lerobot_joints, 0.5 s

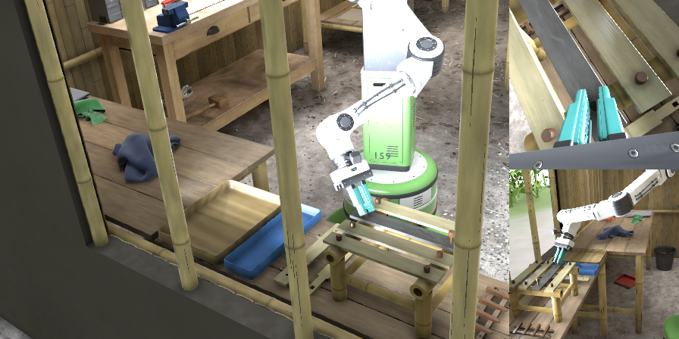R joints -46 69 101 81 -32 -79 84, 917 119 199, 41 46 -79, 75 -67 0, 14. Torso joints 581. Camera 2348 442 1190, -79 -35 -50, -34 93 -11
{"j1.pos": -46.2, "j2.pos": 69.4, "j3.pos": 100.6, "j4.pos": 81.5, "j5.pos": -31.6, "j6.pos": -78.5, "j7.pos": 83.9, "grip.pos": 15, "t1.pos": 581.1}

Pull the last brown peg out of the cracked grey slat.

{"j1.pos": -46.7, "j2.pos": 70.9, "j3.pos": 99.7, "j4.pos": 83.6, "j5.pos": -32.8, "j6.pos": -80.3, "j7.pos": 84.2, "grip.pos": 0, "t1.pos": 581.4}
